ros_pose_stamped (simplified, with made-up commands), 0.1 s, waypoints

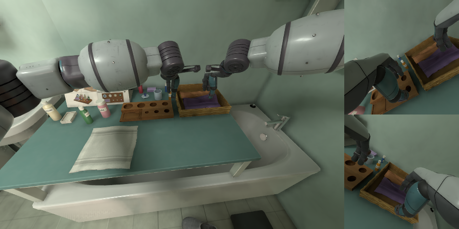R 798 -261 181, 6 -1 -100, 100 1 6, 52, tips 21 22 153, 30 94 154, 6 95 154. L 796 -65 180, 6 -1 -100, -100 -1 -6, 52, tips 21 -22 154, 30 -94 155, 6 -94 154. Base. Head -6 41. Camera 239 -8 527, 75 -7 -66, -10 -100 0
right_pose: {position: {x: 0.7976, y: -0.2606, z: 0.1805}, orientation: {x: 0.703, y: 0.710, z: 0.019, w: 0.023}}
right_gripper: {position: 0.0520}
right_thumb: {thumb_x: 0.0208, thumb_y: 0.0217, thumb_z: 0.1533}
right_index: {index_x: 0.0298, index_y: 0.0937, index_z: 0.1541}
right_middle: {middle_x: 0.0060, middle_y: 0.0946, middle_z: 0.1541}
left_pose: {position: {x: 0.7964, y: -0.0652, z: 0.1805}, orientation: {x: -0.712, y: 0.702, z: -0.025, w: 0.018}}
left_gripper: {position: 0.0517}
left_thumb: {thumb_x: 0.0213, thumb_y: -0.0220, thumb_z: 0.1535}
left_index: {index_x: 0.0298, index_y: -0.0940, index_z: 0.1547}
left_middle: {middle_x: 0.0059, middle_y: -0.0942, middle_z: 0.1542}
base: {forward: 0.0000, left: 0.0000, turn_left: 0.000}
head: {pan: -0.099, tilt: 0.722}

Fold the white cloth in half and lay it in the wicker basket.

right_pose: {position: {x: 0.7865, y: -0.2470, z: 0.1801}, orientation: {x: 0.703, y: 0.711, z: 0.016, w: 0.019}}
right_thumb: {thumb_x: 0.0209, thumb_y: 0.0222, thumb_z: 0.1533}
right_middle: {middle_x: 0.0060, middle_y: 0.0938, middle_z: 0.1540}
left_pose: {position: {x: 0.7834, y: -0.0495, z: 0.1802}, orientation: {x: -0.712, y: 0.702, z: 0.000, w: 0.001}}
left_gripper: {position: 0.0513}
left_thumb: {thumb_x: 0.0214, thumb_y: -0.0228, thumb_z: 0.1531}
left_index: {index_x: 0.0298, index_y: -0.0933, index_z: 0.1547}
left_middle: {middle_x: 0.0060, middle_y: -0.0935, middle_z: 0.1542}
base: {forward: 0.0000, left: 0.0005, turn_left: 0.000}
head: {pan: -0.106, tilt: 0.719}
